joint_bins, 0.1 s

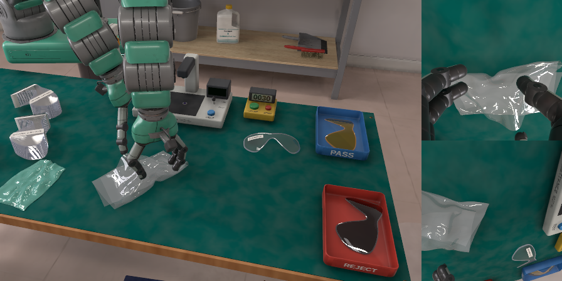R joints -52 17 16 15 2 20 -134, 595 256 85, -7 36 -93, -91 35 20, 126, tips 0 -102 126, 12 103 128, -12 103 128. L joints 26 20 -13 10 13 27 112, 749 299 75, -5 -2 -100, 46 -89 -1, 57, tips 0 38 145, 12 -36 146, -12 -36 146. Camera 1374 393 621, -80 3 -60, 3 100 1

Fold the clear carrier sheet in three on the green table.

128 128 128 128 128 128 128 255 128 128 128 128 128 128 128 128 128 128 128 128 128 128 128 128 115 128 128 128 128 128 128 128 128 128
